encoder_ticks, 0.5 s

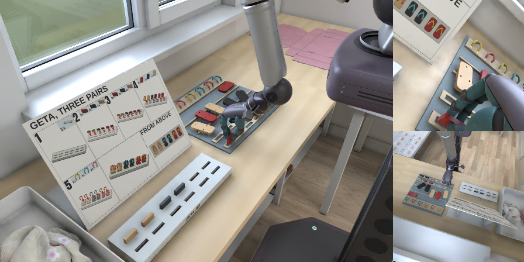R joints -10 78 6 122 18 -61 1, 397 74 42, 5 0 -100, 99 -10 5, 3, tips 15 36 124, 25 54 126, 6 55 126, -10 41 57, -22 41 52. Torso joints 865. Base. Camera 58 839 703, 41 -67 -61, -85 -52 0
1929,2941,2117,3437,2252,1351,2059,3,15,36,124,25,54,126,6,55,126,-10,41,57,-22,41,52,865,0,0,2048

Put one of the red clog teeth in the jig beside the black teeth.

1823,2872,2215,3447,2410,1315,2037,0,17,48,120,23,48,124,6,48,123,-11,43,56,-21,42,51,865,0,0,2048
